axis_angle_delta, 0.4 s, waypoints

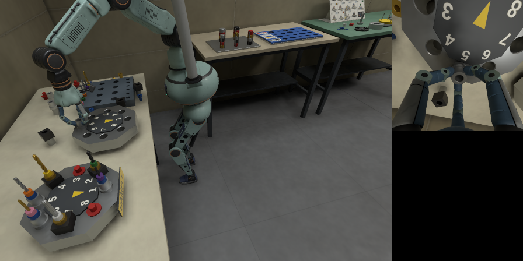R 392 472 956, 1 0 -100, -1 100 0, 22, tips 0 -16 145, 17 11 146, -17 11 146. Base. Camera -53 1188 1437, -3 -77 -63, -100 8 -5

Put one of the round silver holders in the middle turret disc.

position: 0.0 0.0 0.0; rotation: -0.12 0.70 -0.70 0.7; gripper: 2.8; thumb: 0.0 -0.5 0.0; index: 0.4 0.2 0.0; middle: -0.4 0.2 0.0
base: -0.1 0.0 0.0
